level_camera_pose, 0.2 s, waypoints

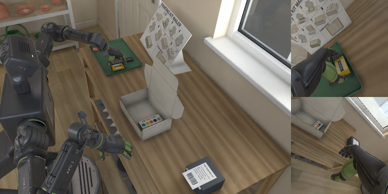R -100 890 571, 0 100 -1, 94 0 34, 78, tips 15 1 124, 21 93 126, 4 93 126, -12 94 122, -27 93 108. L -147 1009 1264, 0 100 0, -92 0 -40, 66, tips 15 -7 124, 24 -88 125, 6 -88 125, -10 -40 60, -21 -40 54. Base. Camera 1843, 2 71 70, 100 -2 0
R475723393500600499594500534078t500500500i500500500m500500500r500500500l500500500 L463752566500600500408500460066t500500500i500500500m500500500r500500500l500500500 B500500500

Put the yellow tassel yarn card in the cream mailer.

Rm501499500r500499500l500502500 L466733556500600500408500460052t501491500i500505500m500504500r500499498l500499498 B501501499
